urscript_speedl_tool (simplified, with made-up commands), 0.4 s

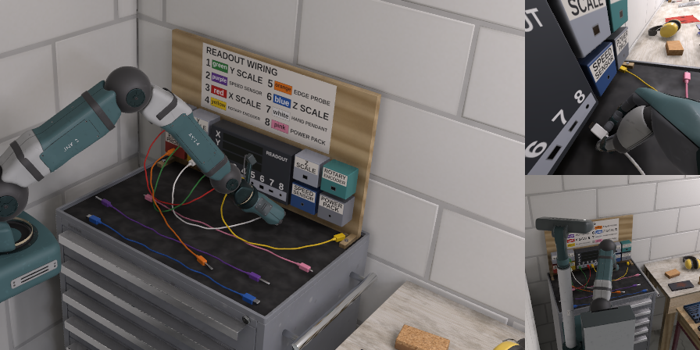R 97 1103 1789, 11 68 72, 84 33 -43, 9, tips 13 18 127, 19 43 118, 5 40 64. Base. Camera 1118, 3 48 88, 100 -6 0

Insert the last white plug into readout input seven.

speedl(in_tool([-0.013, -0.013, -0.020, 0.00, 0.00, 0.00]), a=5)
rq_move(255)
set_thumb([0.000, 0.000, 0.000])
set_index([0.000, 0.000, 0.000])
set_middle([0.000, 0.000, 0.000])
set_base([0.000, 0.000, 0.000])
